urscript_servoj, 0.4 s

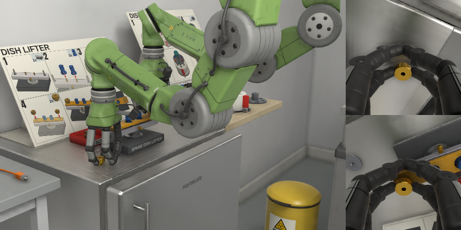R joints -13 -5 48 72 115 154 63, 492 -107 92, 0 0 -100, 43 90 0, 0, tips 18 -3 146, 18 7 146, -18 17 146, -18 -17 146. L joints -11 6 13 91 125 142 60, 480 120 18, 0 -1 -100, -25 97 -1, 0, tips 18 4 145, 18 -6 146, -18 -17 146, -18 17 146. Torso joints 777. Base. Camera -214 927 422, 51 -82 -27, -85 -53 1
servoj([-0.2197, -0.0813, 0.8322, 1.2603, 2.0041, 2.6839, 1.1024]) # right
rq_move(255) # right
set_thumb([0.018, -0.003, 0.146]) # right
set_index([0.018, 0.007, 0.146]) # right
set_middle([-0.018, 0.017, 0.146]) # right
set_ring([-0.018, -0.017, 0.146]) # right
servoj([-0.1884, 0.1024, 0.2317, 1.5873, 2.1781, 2.4803, 1.0433]) # left
rq_move(255) # left
set_thumb([0.018, 0.004, 0.145]) # left
set_index([0.018, -0.006, 0.146]) # left
set_middle([-0.018, -0.017, 0.146]) # left
set_ring([-0.018, 0.017, 0.146]) # left
set_torso([0.777])
set_base([0.000, 0.000, 0.0000])

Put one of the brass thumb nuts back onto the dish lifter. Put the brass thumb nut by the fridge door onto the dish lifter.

servoj([-0.2206, -0.0782, 0.8321, 1.2565, 2.0032, 2.6855, 1.1025]) # right
rq_move(249) # right
set_thumb([0.018, -0.016, 0.146]) # right
set_index([0.018, 0.015, 0.145]) # right
set_middle([-0.018, 0.017, 0.145]) # right
set_ring([-0.018, -0.017, 0.145]) # right
set_thumb([0.018, -0.011, 0.137]) # left
set_index([0.018, 0.017, 0.133]) # left
set_middle([-0.018, 0.007, 0.135]) # left
set_ring([-0.018, -0.007, 0.135]) # left
set_base([0.000, 0.000, -0.0001])
